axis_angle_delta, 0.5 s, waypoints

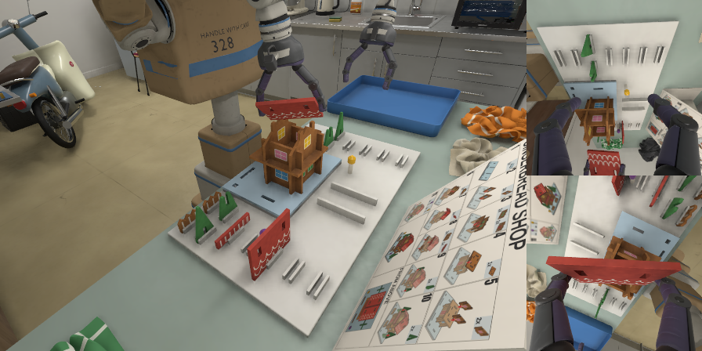R 403 -171 260, 13 9 -99, -92 -35 -15, 122, tips 0 -71 147, 0 67 148. L 452 140 230, 0 -34 -94, 100 0 -1, 100, tips 0 59 146, 0 -58 146. Base. Camera 736 -660 528, -52 60 -61, 78 62 -7

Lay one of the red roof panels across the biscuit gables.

right position: -1.6 6.8 -1.4; rotation: 0.43 0.43 -0.79 18.5; gripper: 10.7; thumb: 0.0 2.7 0.5; index: 0.0 -4.3 0.2
left position: 0.0 0.0 0.0; gripper: 10.0; thumb: 0.0 0.0 0.0; index: 0.0 0.0 0.0
base: 0.0 0.0 0.0
